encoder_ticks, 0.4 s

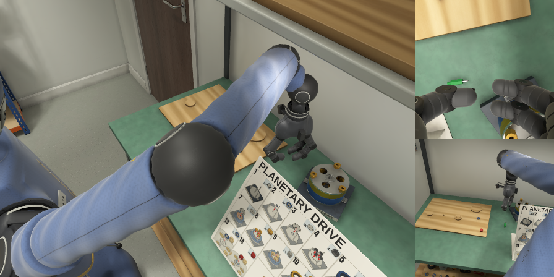R joints 142 28 -139 89 -73 43 151, 817 -299 104, 1 -1 -100, 98 -22 1, 18, tips 0 -22 157, 15 18 159, -15 19 159. Torso joints 340. Base. Camera 293 -747 844, 34 62 -71, 87 -49 -2
3660,2368,469,3065,1222,2539,3768,18,0,-22,157,15,18,159,-15,19,159,340,0,0,2048

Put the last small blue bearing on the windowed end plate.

3656,2363,490,3095,1238,2531,3728,22,0,-23,158,15,22,160,-15,22,160,340,0,0,2048
